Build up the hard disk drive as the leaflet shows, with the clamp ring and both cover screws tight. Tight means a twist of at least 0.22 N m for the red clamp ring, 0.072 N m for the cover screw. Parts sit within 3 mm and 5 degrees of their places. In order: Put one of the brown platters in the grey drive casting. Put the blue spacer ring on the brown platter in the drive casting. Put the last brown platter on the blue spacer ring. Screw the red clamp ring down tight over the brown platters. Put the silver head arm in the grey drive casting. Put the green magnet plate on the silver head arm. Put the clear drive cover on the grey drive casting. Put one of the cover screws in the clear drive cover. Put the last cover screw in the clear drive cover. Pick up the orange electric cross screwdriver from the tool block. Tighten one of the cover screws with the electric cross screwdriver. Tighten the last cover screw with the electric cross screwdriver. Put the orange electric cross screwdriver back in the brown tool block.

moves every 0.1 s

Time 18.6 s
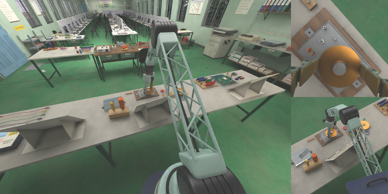C543 R506691486498600502555500584127e520529400

hold
R500500500
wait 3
R500500500500500500517
hold
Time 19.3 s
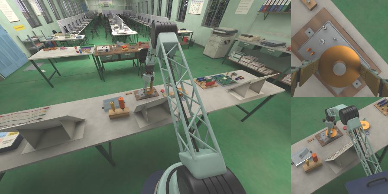C543 R506691486498600502555500584128e519529400

R501501500
hold
hold
R500499500
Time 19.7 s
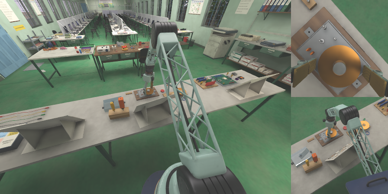C543 R506691486498600502555500584144e520529400

R500496499
R502490499
R509485497500501500500
R523483494500503500500
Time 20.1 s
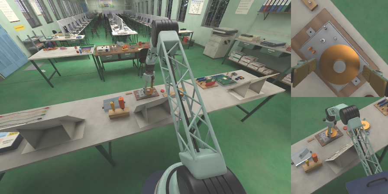C543 R508688485498600502555499583144e521526398

R538486490500505500500
R548490488499506500500
R552495487499506500500
R554497486499507500500
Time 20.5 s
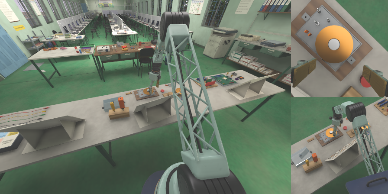C543 R526683480498600502561499579144e532518395

R555497485499508499500
R555498486499508499500
R554498487499508499500
R554497486499509499500
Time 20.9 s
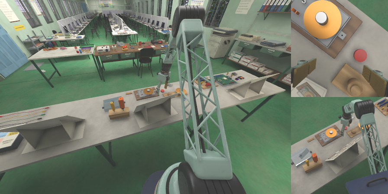C543 R548682474498600503570500571144e546514393

R553498486499509499500
R553499486499509499500
R553498486499508499500
R552499485499508499500
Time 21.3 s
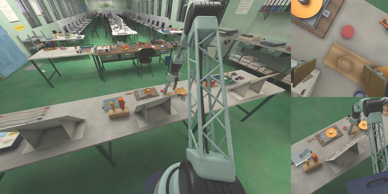C543 R570681468498600502579500562144e560511390

R552498486500508499500
R553498488500508499500
R553500488499507499500
R553504487499507498500
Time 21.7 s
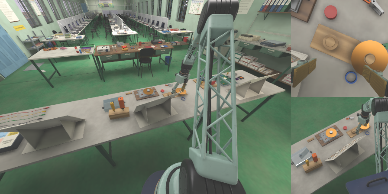C543 R592681462497600503585501552144e574510386

R548510488499506498500
R538515491500505499500
R526518495500503499500
R512516497
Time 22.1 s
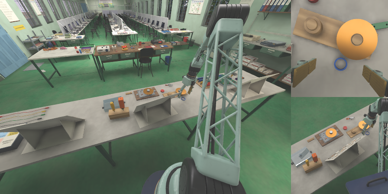C543 R608686458497600502589501546144e585514385

R503511499500501498500
hold
hold
R500500500
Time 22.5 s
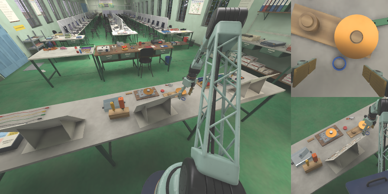C543 R609689458499600502589500545144e585516386

hold
hold
R500503500500500500460
R500506499500500500460
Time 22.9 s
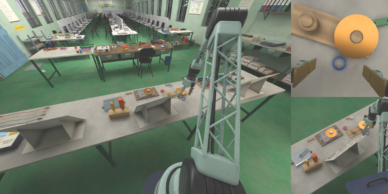C543 R609690458499600502589500545144e585516387

R499512499500500500460
R499514499500500500460
R499512500500500500460
R500507500500500500460
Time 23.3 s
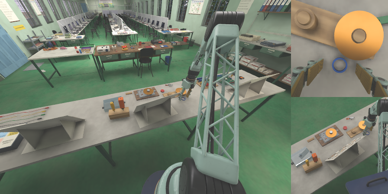C543 R609695458499600502589500545103e586519388

R500502500500500500463
hold
hold
hold
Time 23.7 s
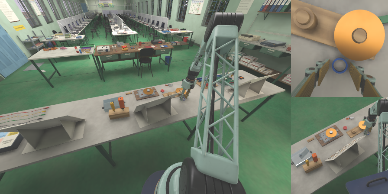C543 R609695458499600502589500545066e586520389

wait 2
R500500500500500500460
R500500500500500500460
R500500500500500500460
R500500500500500500460
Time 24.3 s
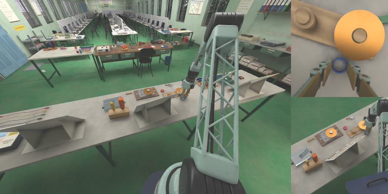C543 R609695458499600502589500545049e586520389

R500500500500500500490
R500500500500500500490
R500496500500500500490
R500488501
R499474501
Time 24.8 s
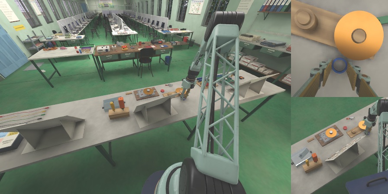C543 R609693458499600502589500545049e586518388

R497461500
R488457502
R474462507499499500500
R461476511
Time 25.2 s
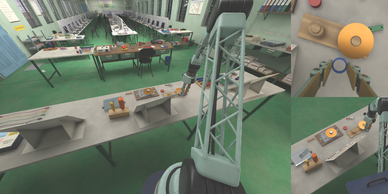C543 R604677459499600503589499545049e580507382

R453487513499499500500
R449496513
R447501513500498501500
R446502513500498501500
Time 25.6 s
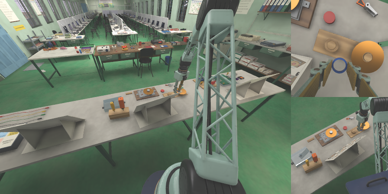C543 R584674465500600502588499547049e567506385

R446502513500498501500
R446501513
R446502513500498501500
R446502513
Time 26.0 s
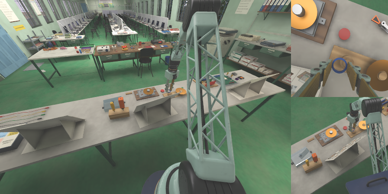C543 R561675470500600501587499549049e553508388

R445502515501498502500
R446502515
R447502514501499501500
R447502514501499501500
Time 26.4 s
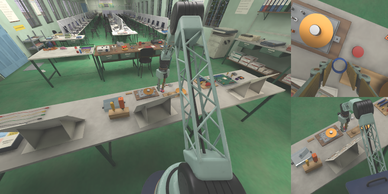C543 R539675477500600501586499551049e539512391

R446500514501498501500
R447500513
R448501513
R455504512501499501500
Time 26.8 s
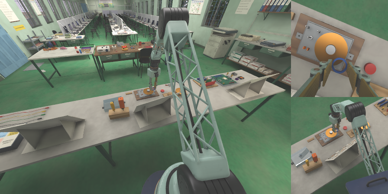C543 R517675483500600502585499552049e526517394

R463507510
R476510507
R489511503
R498508501
